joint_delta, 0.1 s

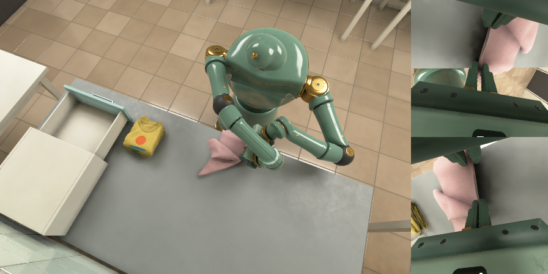R joints 130 -22 -105 47 -137 156 -2, 552 52 24, -14 -49 -86, -3 87 -49, 2. L joints 106 41 -68 133 115 -93 122, 469 50 23, 13 -48 -87, 2 -87 49, 9. Torso joints 76. Base. Camera 923 42 1060, -35 -17 -92, -39 92 -2

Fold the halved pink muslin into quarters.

R499500500501499500501514 L500500500498501500498514 B500500500
